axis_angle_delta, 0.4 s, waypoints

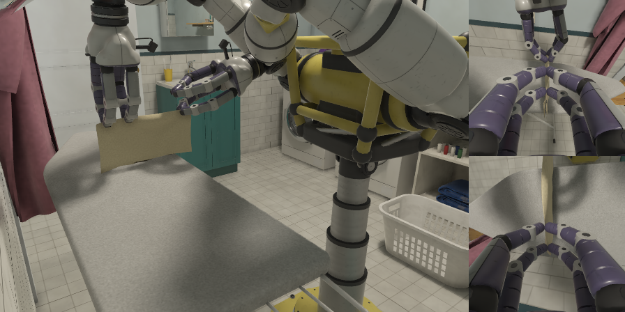R 753 -105 1036, 3 -19 -98, -16 97 -19, 0, tips 29 -17 235, 29 7 234, -29 14 235, -29 -10 235. L 560 -137 1058, 94 13 -32, 16 -98 8, 0, tips 29 8 235, 29 -11 236, -29 -12 236, -29 11 236. Camera 845 889 1253, -38 -86 -33, -91 40 -1

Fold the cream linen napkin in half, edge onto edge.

right position: -0.8 4.9 -2.8; rotation: -0.99 -0.13 -0.04 2.4; gripper: 0.1; thumb: 0.0 3.1 -1.6; index: 0.0 -4.1 -2.4; middle: 0.0 -4.6 -2.6; ring: 0.0 4.3 -2.6
left position: -0.8 4.7 -2.7; rotation: -0.88 -0.43 0.19 0.7; gripper: 0.0; thumb: 0.0 -3.1 -1.8; index: 0.0 4.6 -2.8; middle: 0.0 4.6 -2.7; ring: 0.0 -4.6 -2.7
